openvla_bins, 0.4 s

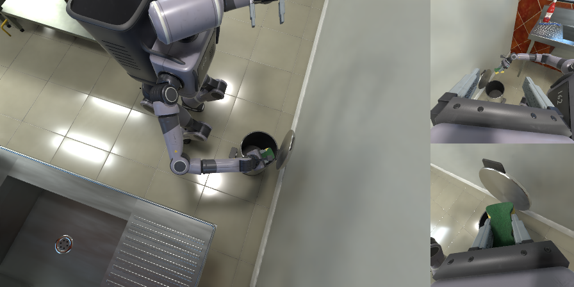R 260 66 1174, 60 -14 79, 39 91 -13, 41. L 195 -454 833, 10 97 20, -99 9 8, 94. Camera 1742, 1 -29 -96

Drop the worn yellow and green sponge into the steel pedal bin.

137 110 201 121 131 121 103 128 128 128 128 128 128 255
